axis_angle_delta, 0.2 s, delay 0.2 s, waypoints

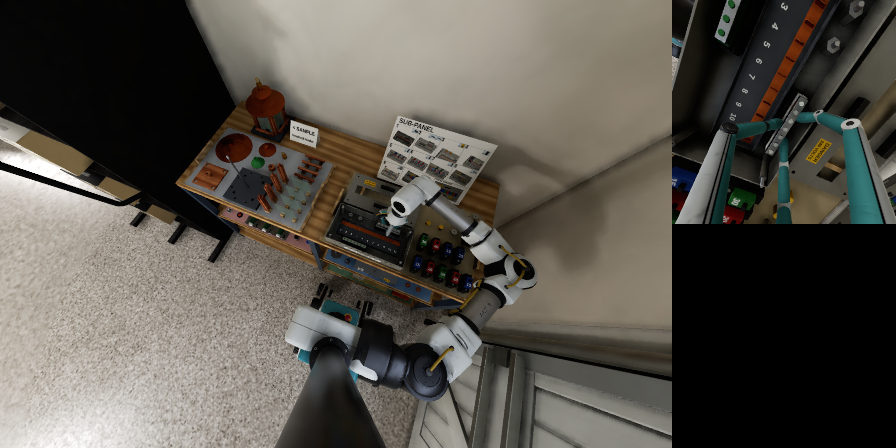R 501 -74 57, 5 0 -100, 100 -4 5, 28, tips 0 -8 200, 24 13 199, -23 13 202. Base. Camera 90 14 989, 35 14 -93, 36 -93 0

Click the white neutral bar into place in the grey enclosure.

position: 0.0 0.0 0.2; rotation: 0.94 -0.34 -0.08 0.1; gripper: 1.3; thumb: 0.0 0.8 -0.3; index: -0.2 -0.4 0.0; middle: 0.2 -0.4 -0.3
base: 0.0 0.1 0.0
